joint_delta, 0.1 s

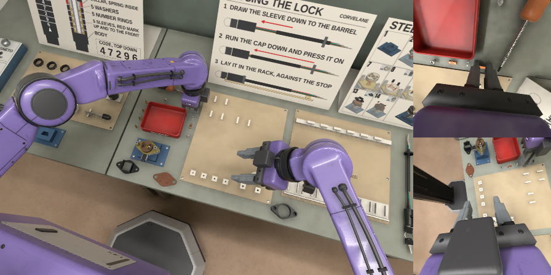R joints 146 85 35 121 -26 -83 -44, 399 -237 176, -5 64 -77, 100 7 0, 51. L joints 101 -14 38 46 -19 -75 -23, 587 -39 17, 0 0 -100, 100 7 0, 15. Torso joints 706. Base. Camera 218 -217 787, 34 13 -93, 34 -94 0

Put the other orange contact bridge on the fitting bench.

L500500500499500500500514 B500500500
